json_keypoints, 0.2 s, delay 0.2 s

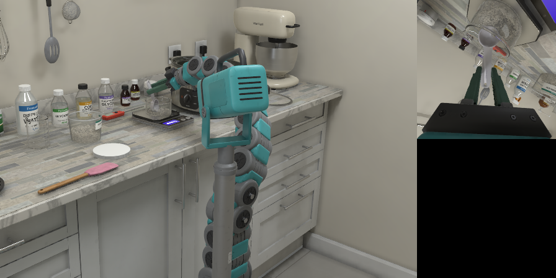R 585 -217 1026, 89 15 -42, -34 84 -42, 22. Camera -828 1163 1528, 60 -73 -33, -77 -64 2
{"arm": {"points": [477.9, -234.8, 1077.2, 592.2, -234.9, 1035.2, 578.1, -199.7, 1017.5]}}

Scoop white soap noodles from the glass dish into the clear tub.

{"arm": {"points": [477.4, -241.0, 1076.8, 587.7, -231.7, 1029.5, 580.8, -214.8, 1021.0]}}
